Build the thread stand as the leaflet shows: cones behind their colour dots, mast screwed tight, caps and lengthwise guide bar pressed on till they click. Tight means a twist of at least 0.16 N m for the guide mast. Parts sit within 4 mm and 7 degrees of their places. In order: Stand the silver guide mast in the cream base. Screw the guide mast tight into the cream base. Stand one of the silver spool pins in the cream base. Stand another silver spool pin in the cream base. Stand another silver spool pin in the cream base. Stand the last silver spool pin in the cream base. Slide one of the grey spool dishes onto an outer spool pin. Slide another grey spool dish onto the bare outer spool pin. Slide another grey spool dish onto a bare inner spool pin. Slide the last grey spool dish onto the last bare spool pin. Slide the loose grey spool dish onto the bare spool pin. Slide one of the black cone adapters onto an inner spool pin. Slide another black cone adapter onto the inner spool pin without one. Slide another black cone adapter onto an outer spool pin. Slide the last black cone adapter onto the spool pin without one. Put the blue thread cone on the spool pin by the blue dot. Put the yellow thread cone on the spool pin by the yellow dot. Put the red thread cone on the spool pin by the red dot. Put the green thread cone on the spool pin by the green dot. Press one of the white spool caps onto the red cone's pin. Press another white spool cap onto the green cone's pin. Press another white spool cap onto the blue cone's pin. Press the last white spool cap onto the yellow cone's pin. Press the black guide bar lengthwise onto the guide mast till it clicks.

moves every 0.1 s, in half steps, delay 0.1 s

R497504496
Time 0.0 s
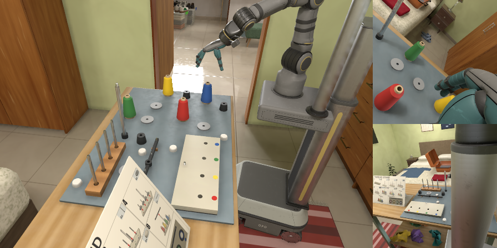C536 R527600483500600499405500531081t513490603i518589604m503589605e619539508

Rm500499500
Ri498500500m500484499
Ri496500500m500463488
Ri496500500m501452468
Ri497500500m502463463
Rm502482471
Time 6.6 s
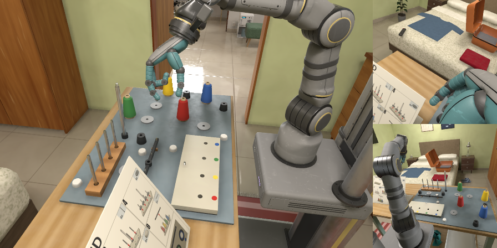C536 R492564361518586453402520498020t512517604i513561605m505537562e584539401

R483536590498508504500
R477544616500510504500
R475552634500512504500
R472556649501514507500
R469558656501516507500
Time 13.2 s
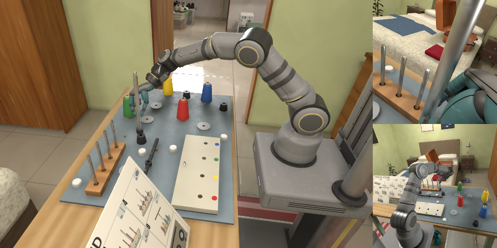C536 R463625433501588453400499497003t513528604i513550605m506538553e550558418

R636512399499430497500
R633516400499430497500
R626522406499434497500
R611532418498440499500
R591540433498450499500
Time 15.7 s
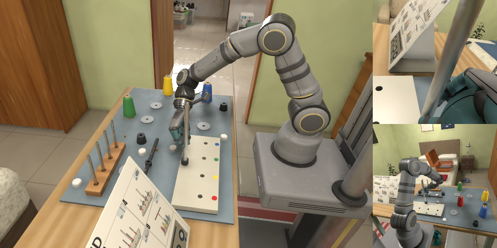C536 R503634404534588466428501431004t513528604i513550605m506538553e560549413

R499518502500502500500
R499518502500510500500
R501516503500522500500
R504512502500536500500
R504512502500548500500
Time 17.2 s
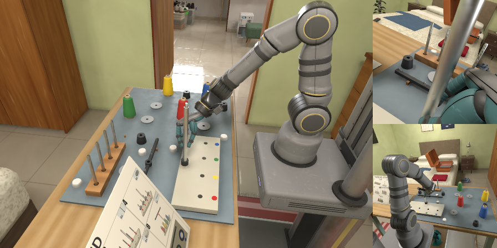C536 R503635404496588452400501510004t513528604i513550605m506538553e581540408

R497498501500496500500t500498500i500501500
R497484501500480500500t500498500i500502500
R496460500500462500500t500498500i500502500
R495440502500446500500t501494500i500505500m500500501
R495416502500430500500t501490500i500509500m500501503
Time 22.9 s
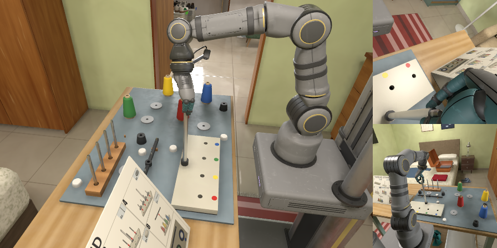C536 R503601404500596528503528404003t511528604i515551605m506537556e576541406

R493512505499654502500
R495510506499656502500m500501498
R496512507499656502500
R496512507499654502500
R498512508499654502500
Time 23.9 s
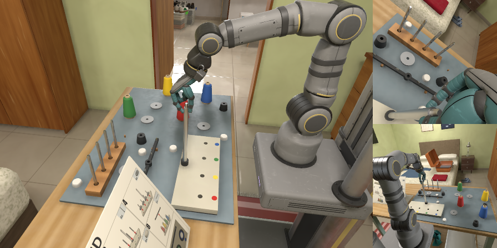C536 R503601404525596486416528545004t512528604i514551605m506538553e592538404

R505512507502656501500
R505512504503656499500
R505512503503656499500
R506512501503656499500
R506512501503652499500t501510496i501492497
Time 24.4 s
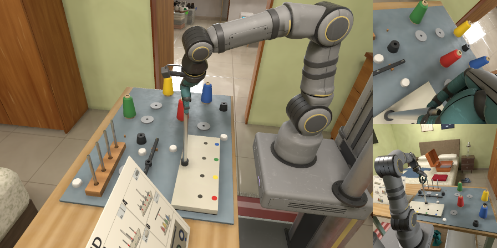C536 R503601404500596472498528596004t515528605i513551605m506538553e583539403

R504512500501640498500t500503499i500497499
R504512500501618498500t500499500i500501500
R503510499500582500500t501499500
Rt501499500i500502500
Rt501499500i500503500
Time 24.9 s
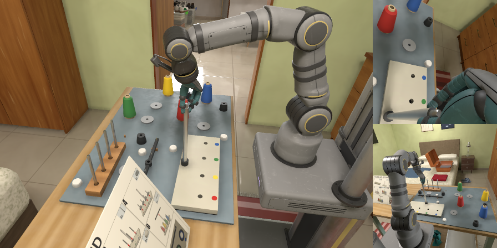C536 R503601404479596483573527562007t514526605i513552605m506538553e573542403

R499512502t501497500i500504500
Ri500503500
Rt500497500i500501500m500500501
R499512502500494500500t499498500m500499505
R498512504500468500500m500500505
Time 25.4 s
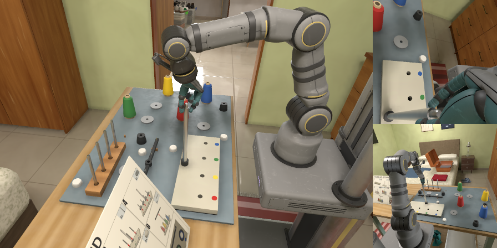C536 R503601404477596484578528556012t515523605i513556605m506538553e572542403

R498510504500436500500t499500500m500500505
R496510505500400500500t499500500i500501501m500500502
R496510505500374500500t499500500m500500502
R494510504500358500500m500500502
R494510504502350501500
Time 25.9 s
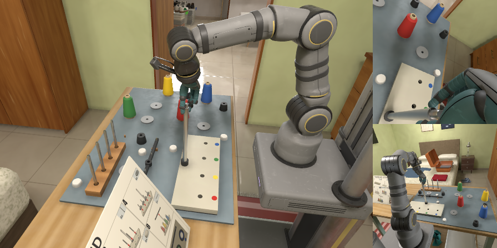C536 R503601404486596476546528584013t514522605i513557606m506537558e577541403

R495510502502346501500m500500502
R496510500502346501500
R496512500502346501500m499500502
R495512497502346501500
R495510497502346501500
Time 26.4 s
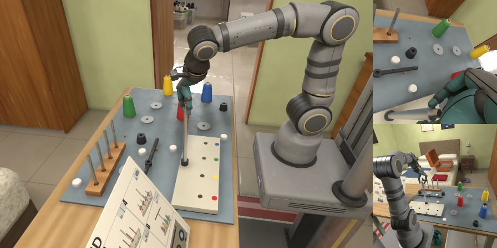C536 R503601404514596476452528583013t513522605i513557606m506537561e589539404

R496510498502346501500m500500501
R496510498499346502500
R499510497499344502500
R499510497499344502500
R499510497499344502500
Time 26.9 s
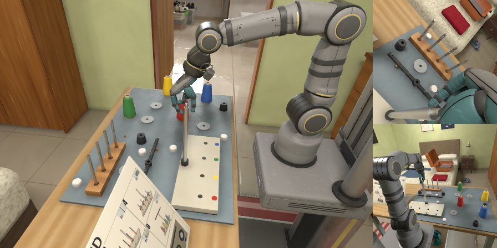C536 R503601404528596500404528500013t513522605i513557606m505537562e592538405

R499510497499344502500
R501512498499344502500
R504512497499344502500
R504512500497346501500
R504512500497346501500
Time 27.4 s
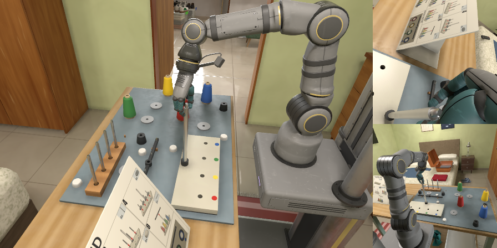C536 R503601404514596525453528416013t513522605i513557606m505537563e583539406

R504512500498346499500
R505512503498346499500
R505510504500348500500t500504500i500495500
R505510504498360499500t499506500i500493500
R503510504500380500500i500492500
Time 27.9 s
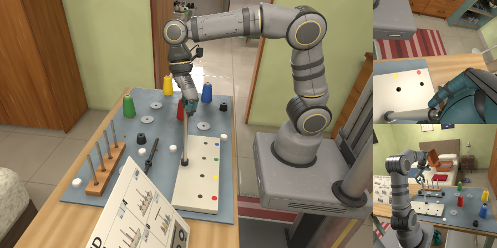C536 R503601404486596524549528417012t513522605i513556606m505537563e572543406

R501512503501420498500t500506499i501492499
R499512502500456500500t500502499i500495498
Rt500507498i501491497m500500499
R499512502500494500500t500512496i502486495m500500497
Rt500510497i502488496
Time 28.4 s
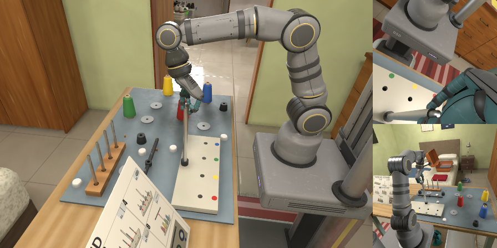C536 R503601404476596513585527454005t514526605i513551606m505537563e569544405

Rt499506498i501492497m500500497
R499510502500506500500m500500497
R497510501500532500500i501492498
R498510499500564500500m500500497
R496512498500600500500
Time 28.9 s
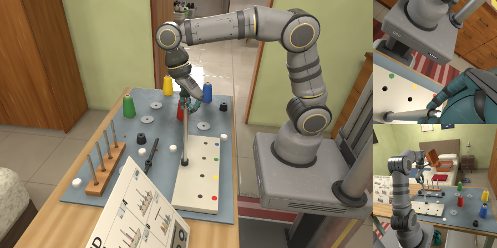C536 R503601404477596514583527452005t513527604i513551606m505537558e569544405

R495512497500628500500
R494512499500644500500t501507498m500500498
R491510500500652500500t502508498i501490497m500500498
R492512503497654501500t503510497i502489496m500500498
R492512503497654501500t503511497i502488496m500500498
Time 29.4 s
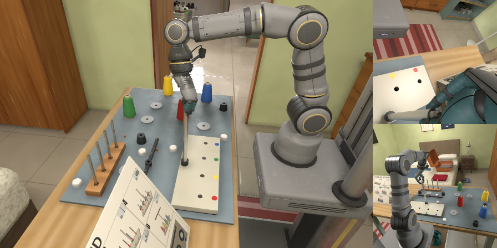C536 R503601403494596528522528407005t511527604i513551606m505537555e574542406

R493512505499654502500t503512496i502486495
R492510507500656500500t503514496i502485495
R494510508499656502500
R496512509499656502500
R497512510501654503500i503485494
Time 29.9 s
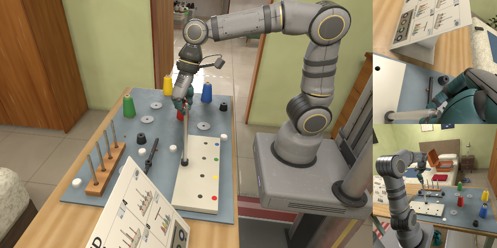C536 R503601403521596519430528435004t512527604i513550606m505537553e586539406

R499512511502654501500
R500512509502654501500
R502512510502654501500
R503512508502656501500
R505512509502656501500
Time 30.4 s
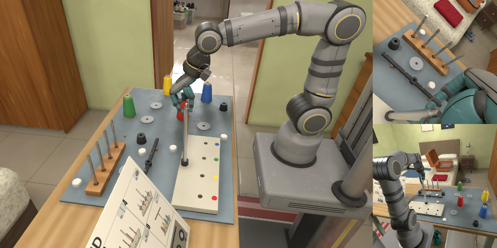C536 R503601404527596491409529528004t511528604i514550606m505537553e592538404

R505512507504656502500
R508512506504656500500t505513496
R507512504503656499500
R507512504503656499500
R506512501501654498500
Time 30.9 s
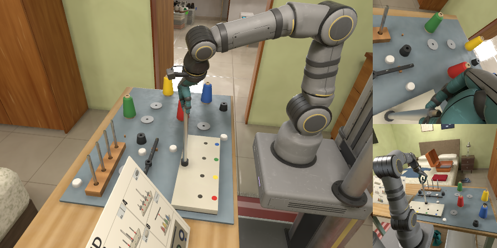C536 R503601404505596472480528594004t512527604i514550606m505537553e586539403

R507512499501652498500t503510497i501489496
R505512498501640498500t501504499i500496499
R505510498501620498500t500499500i500501500
R503510499501582498500t500499500i500501500
Rt501498500i500502500
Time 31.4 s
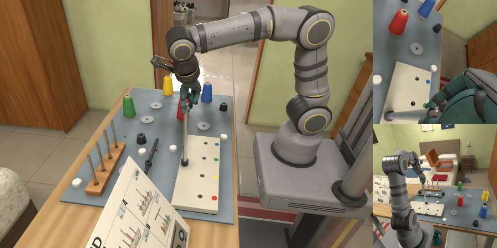C536 R503601404480596480567528569005t512526605i514551606m505537553e574542403

R500512500t501498500i500502500
Rt501496500i500505500m500500501
Ri499504500m500499505
Rt500498500m500500505
R499512502500494500500m500500505
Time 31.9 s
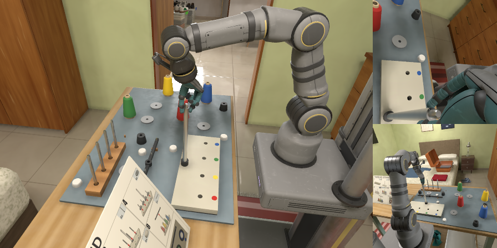C536 R503601404477596485579527554012t513522605i514556606m505537555e572543403

R498512504500468500500m500500505
R498512504500436500500m500499503
R497510505500400500500m500500503
R496510505500372500500i499500500
R494510504500356500500
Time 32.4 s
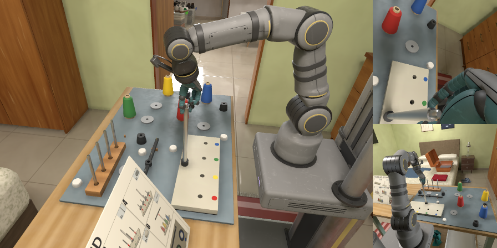C536 R503601404482596479562528574013t513521605i514557606m505536561e575542403

R494510504500348500500
R495510502502346501500
R495510502502346501500
R494510499502346501500
R495510497500344500500
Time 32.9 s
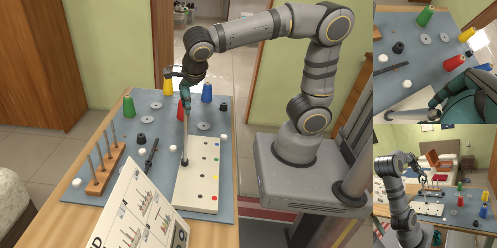C536 R503601404508596473471528591013t513521605i513557606m505537562e586539403

R495510497500344500500
R496510498499344502500
R496512498501346503500
R497510496500344504500
R499510497499344502500
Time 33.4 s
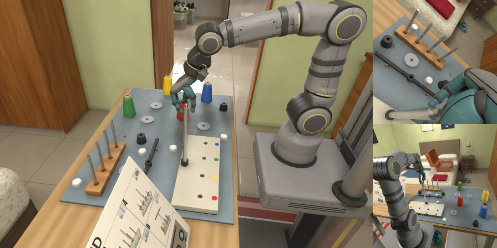C536 R503601404528596494406529520013t513521605i513557606m505537562e593538404

R499510497499344502500
R501512498499344502500
R502512496499344502500
R504512497499344502500
R503510499497344501500
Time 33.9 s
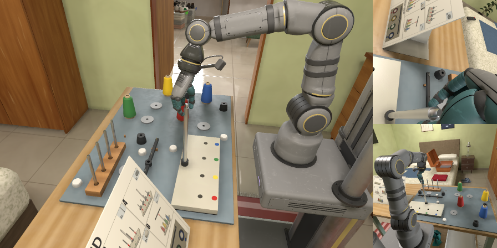C536 R503601404519596521436528428013t513521605i513557606m505537562e585539406

R504512502498344499500
R504512502498344499500
R505512503498344499500
R505512504498348499500t500503500i500495500
R505512504498360499500t500506500i500493500e465512490
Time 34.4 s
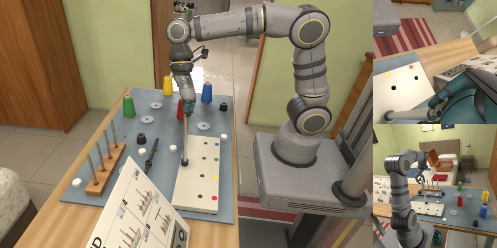C536 R503601404491596527531528409013t513521605i513557606m505537562e573542406

R503512504500380500500i501492500
R503510504500418500500t500505500i501492499
Rt500501500i501496499
Rt500505498i501491497m500500499
Rt500511496i502487495m500500497
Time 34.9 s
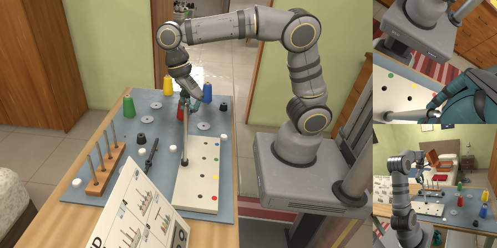C536 R503601404476596513584528454006t513526605i513551606m505537562e569544405

Rt501515495i503484494
Rm500500497
R499510502500504500500m500500497
R497510501500530500500t500513496
R497510501500564500500m500500497
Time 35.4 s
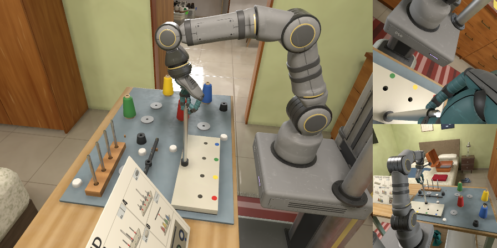C536 R503601404476596513585527455004t513527604i514550606m505537559e569544405

R496510498500602500500
R496512498500628500500
R494512499500644500500t504513496m500500498
R494510499500652500500
R491510500498656499500
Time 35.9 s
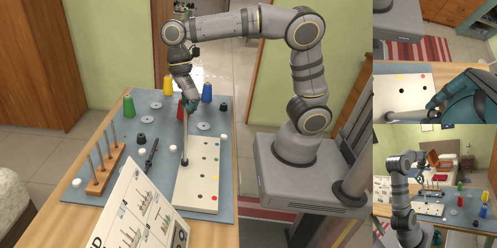C536 R503601404488596525542528414004t510527604i514550606m505537556e572542406

R492510503497656501500t505513496m500501498
R493510505499656502500
R495512506499656502500
R494510508499656502500
R496512509499656502500t505513496
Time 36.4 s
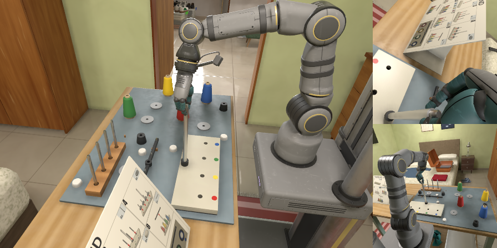C536 R503601403516596523446528421004t511527604i514550606m505538553e584539406

R497512510499656502500
R500512509501656503500
R500510509501656503500
R503510508501656503500t505513496
R503512508502656501500
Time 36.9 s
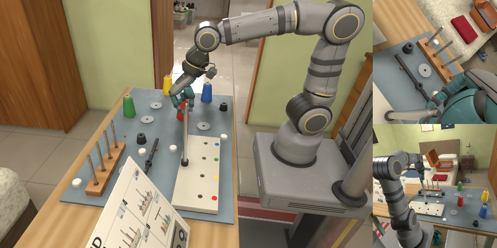C536 R503601404528596497404528508004t512528604i514550606m505538553e592538405

R505512507502656501500
R506512505502656501500
R506512505502656501500
R507512504503656499500
R506512501503656499500
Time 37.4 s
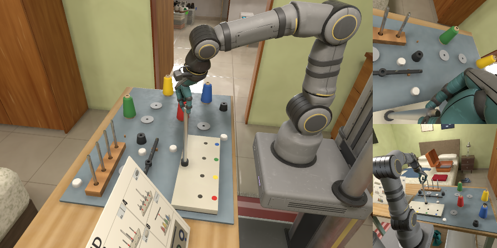C536 R503601404511596474459528587004t513527604i514550606m505538553e588539404

R507512499503656499500
R505512498501652498500t503510497i501489497
R505512498501640498500t501503499i500496499
R504510497501620498500t500499500i500501500
R503512499501582498500t500499500
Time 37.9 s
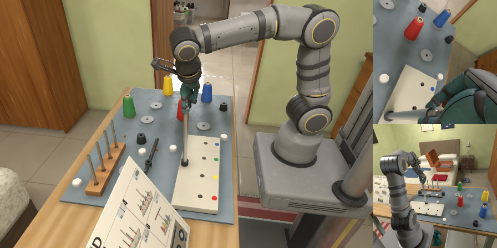C536 R503601404484596477554528579005t513527605i514551606m505538553e576541403

Rt501498500i500502500
Rt501498500i500502500
Rt501495500i500506500m500500501
Rt500496500i499505499m500499504
Rt499499500i499503499m500500505
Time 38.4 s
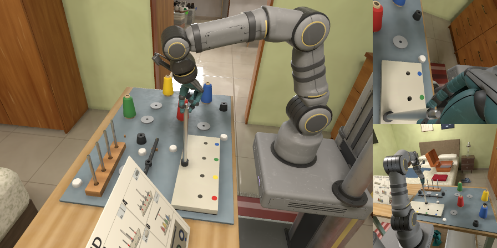C536 R503601404477596485579527555010t514523605i514554606m505538553e572542403

R499510502500494500500m500500505
R499510502500468500500m500500505
R496510503500436500500m500500502
R496512505500400500500m500500502
R496512505500374500500m500500502
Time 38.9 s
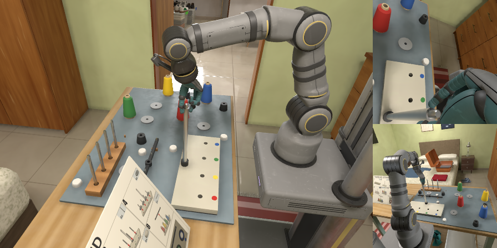C536 R503601404480596482571527565013t513522605i513557605m505537560e573542403

R496510505500358500500
R494510504500350500500
R495510502500346500500m500499501
R493510501502346501500
R494510499502346501500
